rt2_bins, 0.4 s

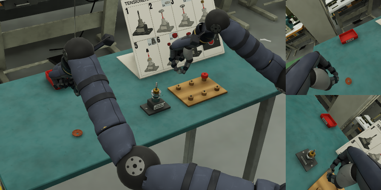R 674 -80 139, -1 0 -100, 97 24 -1, 5, tips 15 33 124, 16 60 125, 7 44 67, -10 41 60, -22 40 55. L 736 291 182, 1 -17 -98, -100 0 -1, 0, tips 15 -40 124, 18 -51 126, 7 -44 68, -10 -41 61, -22 -40 55. Base. Camera -95 804 852, 60 -56 -58, -67 -74 3

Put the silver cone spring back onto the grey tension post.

0 142 170 131 128 128 128 255 128 128 128 128 128 128 128 128 128 128 128 128 128 128 128 128 128 128 128 128 128 254 128 128 128 128 128 128 128 128 128 128 128 128 128 128 128 128 128 128
